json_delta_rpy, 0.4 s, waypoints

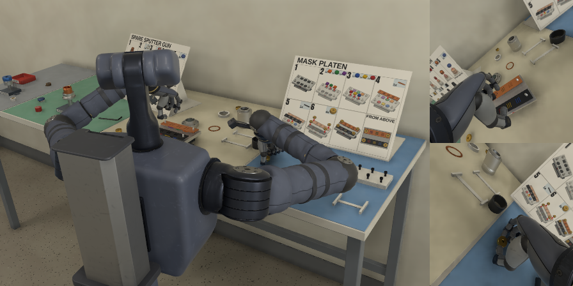R 613 -85 -2, 0 0 -100, 100 3 0, 12, tips 17 27 107, 18 63 108, 6 44 74, -10 41 66, -21 39 60. L 599 271 121, 0 0 -100, -99 17 0, 26, tips 16 -18 107, 16 -76 108, 6 -43 74, -10 -40 66, -21 -39 59. Base. Camera -704 -544 785, 80 40 -45, 42 -91 -5

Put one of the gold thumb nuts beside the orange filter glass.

{"right": {"position": {"x": -0.1, "y": 0.0, "z": -0.5}, "grip": 0.00, "thumb": {"thumb_x": 0.0, "thumb_y": 7.1, "thumb_z": -2.4}, "index": {"index_x": 0.8, "index_y": -7.1, "index_z": -3.8}, "middle": {"middle_x": 0.0, "middle_y": 0.1, "middle_z": -4.2}, "ring": {"ring_x": 0.0, "ring_y": 0.0, "ring_z": -4.7}, "little": {"little_x": 1.1, "little_y": 1.0, "little_z": -4.3}}, "left": {"position": {"x": 0.0, "y": 0.0, "z": -0.1}, "thumb": {"thumb_x": -0.9, "thumb_y": -0.3, "thumb_z": 0.0}, "index": {"index_x": 0.0, "index_y": 0.1, "index_z": 0.0}, "middle": {"middle_x": 0.0, "middle_y": 0.0, "middle_z": 0.1}, "ring": {"ring_x": -0.1, "ring_y": 0.3, "ring_z": 0.3}, "little": {"little_x": 0.3, "little_y": 0.0, "little_z": 0.1}}}
